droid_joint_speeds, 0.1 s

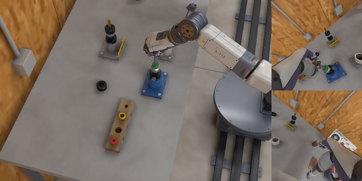R joints 116 16 -89 113 -100 93 -83, 450 37 298, 0 0 -100, 100 0 0, 96, tips 15 -12 123, 21 106 124, 4 106 125, -13 107 122, -28 104 102. L joints 37 85 -26 112 74 -66 27, 511 436 202, 3 0 -100, -100 0 -3, 2, tips 15 -39 124, 24 -55 125, 6 -58 125, -10 -43 56, -22 -42 51. Torso joints 731. Camera 366 1176 1184, 15 -50 -85, -97 -26 -2

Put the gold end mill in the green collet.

[0.00, 0.00, 0.00, 0.00, 0.00, 0.00, 0.00, 0.00, 0.000, 0.000, 0.000, 0.000, 0.000, 0.000, 0.000, 0.000, 0.000, 0.000, 0.000, 0.000, 0.000, 0.000, 0.000, -0.17, 0.05, -0.10, 0.02, -0.09, 0.26, 0.07, 1.00, 0.000, 0.000, 0.000, 0.000, 0.000, 0.000, 0.000, 0.000, 0.000, 0.000, 0.000, 0.000, 0.000, 0.000, 0.000, 0.000]
